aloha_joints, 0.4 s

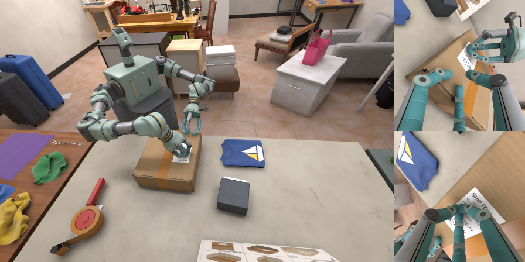R joints 101 40 -91 74 -100 90 -37, 633 -215 921, 23 36 -90, -67 -61 -42, 0, tips 0 -7 146, 5 2 147, -5 2 147. L joints 70 20 -61 103 -135 64 -4, 566 -110 926, 40 -79 -46, 20 -42 89, 29, tips 0 22 147, 20 -12 147, -19 -12 147. Torso joints 205. Base. Camera 1014 -554 1561, -47 53 -71, 79 61 -7
[1.228, 0.346, -1.058, 1.805, -2.361, 1.108, -0.065, 0.21, 0.000, 0.022, 0.147, 0.020, -0.012, 0.147, -0.019, -0.012, 0.147, 1.771, 0.700, -1.584, 1.287, -1.740, 1.568, -0.639, 0.00, 0.000, -0.007, 0.146, 0.005, 0.002, 0.147, -0.005, 0.002, 0.147, 0.205, 0.000, 0.000, 0.000]

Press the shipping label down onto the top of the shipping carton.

[1.214, 0.347, -1.064, 1.800, -2.364, 1.104, -0.068, 0.29, 0.000, 0.023, 0.147, 0.019, -0.023, 0.148, -0.020, -0.026, 0.148, 1.762, 0.696, -1.579, 1.348, -1.751, 1.551, -0.567, 0.29, 0.000, 0.020, 0.128, -0.028, -0.016, 0.115, 0.028, -0.016, 0.115, 0.205, 0.000, 0.000, 0.000]
